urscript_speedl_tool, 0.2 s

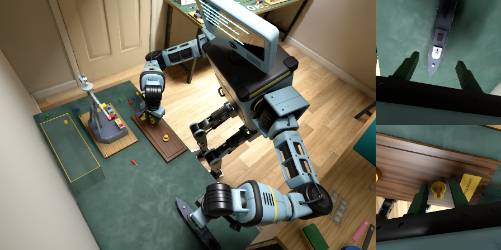R -41 853 631, 0 100 0, -90 0 43, 42. L 176 748 163, 0 100 0, -75 0 -66, 74. Base. Camera 889, 13 80 59, 99 -17 0

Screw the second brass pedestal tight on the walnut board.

speedl(in_tool([0.003, 0.003, 0.002, -0.01, 0.00, -1.85]), a=5) # right
rq_move(158) # right
speedl(in_tool([0.000, 0.000, 0.000, 0.00, 0.00, 0.00]), a=5) # left
rq_move(84) # left
set_base([0.000, 0.000, 0.00])
